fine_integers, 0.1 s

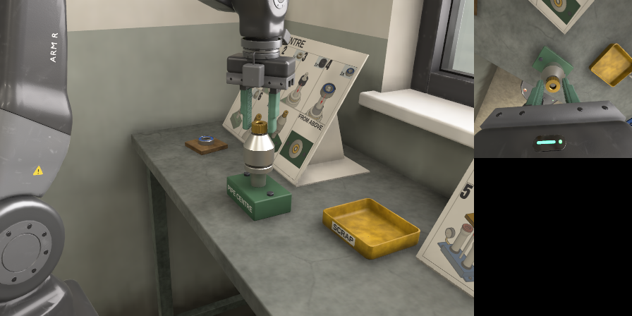R 516 80 163, 0 0 -100, 50 -87 0, 38. Base. Camera 28 -523 425, 54 74 -39, 81 -59 0
51643,8033,16301,30326,8141,-77,3758,0,0,0

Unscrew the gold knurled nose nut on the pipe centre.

51720,8065,16244,30380,8145,16,0,-4,-18,-1
